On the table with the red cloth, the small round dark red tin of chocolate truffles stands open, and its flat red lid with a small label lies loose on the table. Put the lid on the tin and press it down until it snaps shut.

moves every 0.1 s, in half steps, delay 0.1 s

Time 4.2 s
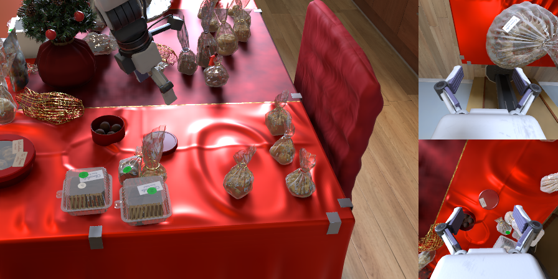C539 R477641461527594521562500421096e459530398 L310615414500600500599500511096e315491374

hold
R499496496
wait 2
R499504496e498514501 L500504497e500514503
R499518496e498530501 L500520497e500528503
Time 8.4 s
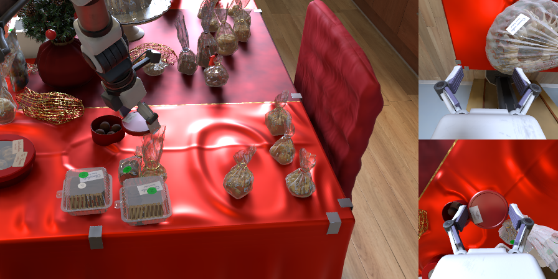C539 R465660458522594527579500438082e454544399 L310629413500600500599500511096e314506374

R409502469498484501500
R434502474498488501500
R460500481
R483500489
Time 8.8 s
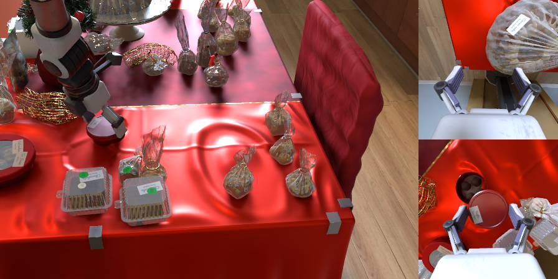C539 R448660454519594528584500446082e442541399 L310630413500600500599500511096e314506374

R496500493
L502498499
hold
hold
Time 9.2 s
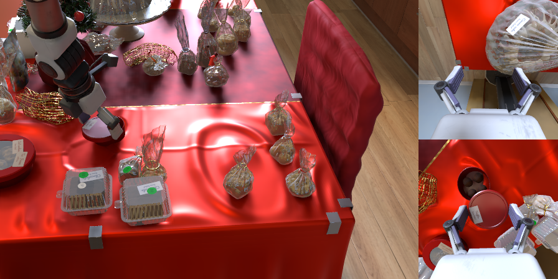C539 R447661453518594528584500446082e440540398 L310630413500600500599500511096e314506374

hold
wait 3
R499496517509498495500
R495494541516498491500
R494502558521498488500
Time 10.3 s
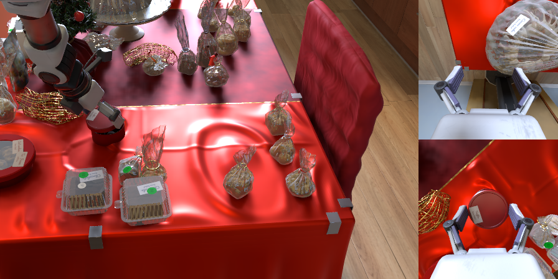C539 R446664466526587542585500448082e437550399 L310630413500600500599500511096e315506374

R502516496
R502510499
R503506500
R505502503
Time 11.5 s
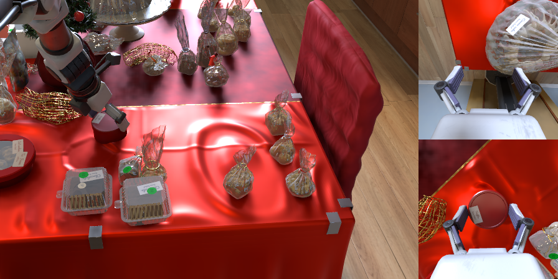C539 R448669470522591536585500448082e440559398 L310630413500600500599500511096e315506374

R502500499491500505500
R502500496493500504500
R499500496495500504500
hold
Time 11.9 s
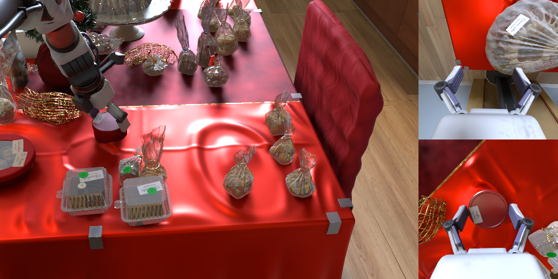C539 R448669470518593530586500448082e441561398 L310630413500600500599500511096e315506374

hold
hold
R502502496
R502506496
R502510496
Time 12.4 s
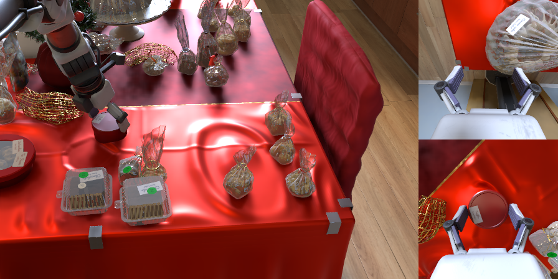C539 R448670470518594530586500448082e442562398 L310630413500600500599500511096e315506374

R500512497
R500514497
R499516496
R502516496
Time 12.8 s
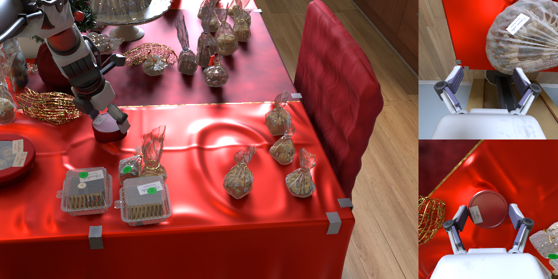C539 R448670470518594530585500448082e442564398 L310629413500600500599500511096e315506374

hold
hold
R502508496
R500500494499500498514
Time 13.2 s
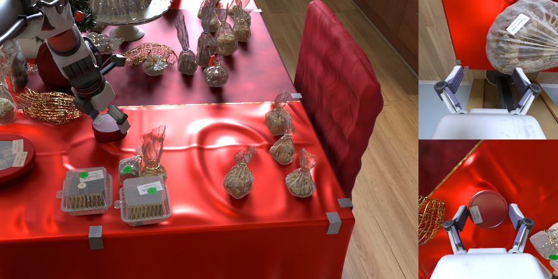C539 R448670470517594530586501448082e442564398 L310630413500600500599500511096e315507374

hold
R500500494
hold
hold
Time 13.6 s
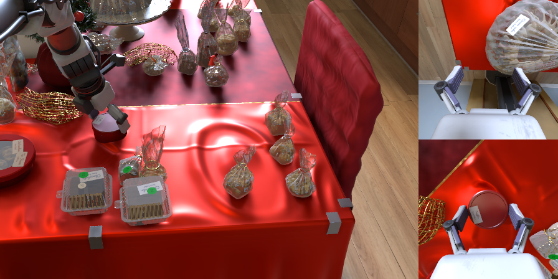C539 R448670470518594530586501448082e441563398 L310630413500600500599500511096e315506374

hold
R500494497
R499478496
R499458496
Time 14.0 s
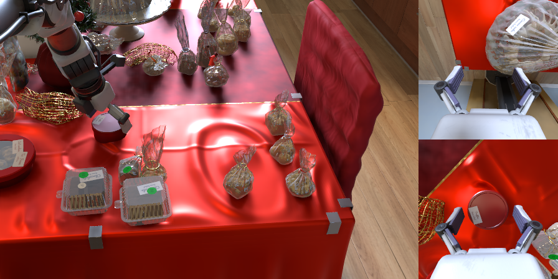C539 R448670470518594530586500448096e441563398 L310630413500600500599500511096e315506374

R496436493
R494422487
R492418481
R489424478
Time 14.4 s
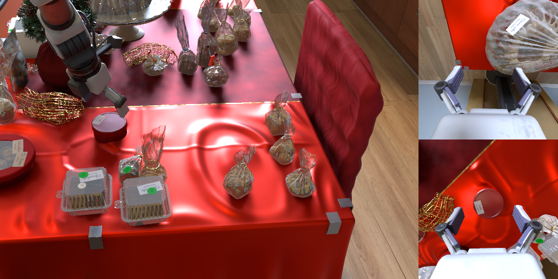C539 R447657469518594530586500448096e441549399 L310630413500600500599500511096e315506374

R490438479
R494458484
R498478491
hold
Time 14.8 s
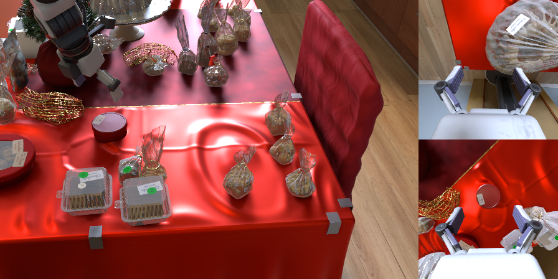C539 R445646466518594530586500448096e440535398 L310630413500600500599500511096e315506374

hold
hold
R499498496
hold
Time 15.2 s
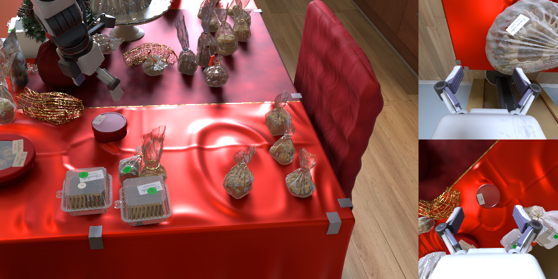C539 R445645466518594530586500448096e440534398 L310630413500600500599500511096e315506374

hold
hold
hold
hold
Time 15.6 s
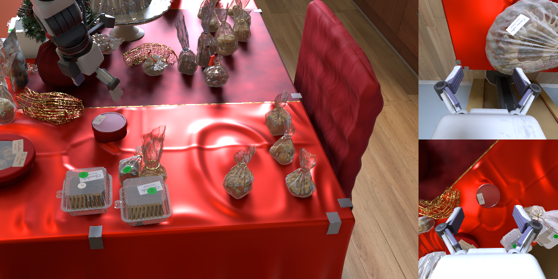C539 R445645466518594530586500448096e440534398 L310630413500600500599500511096e315506374

hold
hold
hold
hold
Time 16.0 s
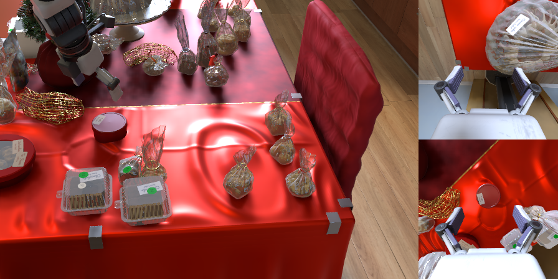C539 R445645466518594530586500448096e440534398 L310630413500600500599500511096e315506374

done
